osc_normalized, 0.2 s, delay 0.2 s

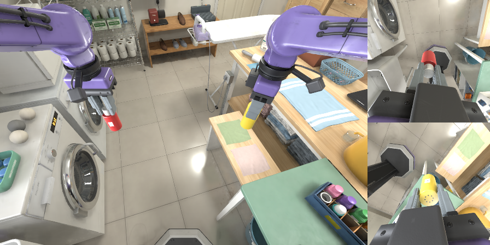R 446 -201 392, 0 0 -100, 89 -46 0, 38. L 445 220 393, 0 0 -100, 0 -100 0, 23. Base. Head 0 52. Camera 123 0 742, 62 0 -79, 0 -100 0

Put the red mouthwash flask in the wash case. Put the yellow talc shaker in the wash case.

[0.000, 0.000, 0.000, 0.000, 0.000, 0.000, 0.99, 0.000, 0.000, 0.000, 0.000, 0.000, 0.000, 1.00, 0.063, -0.003, -0.178, 0.000, 0.000]
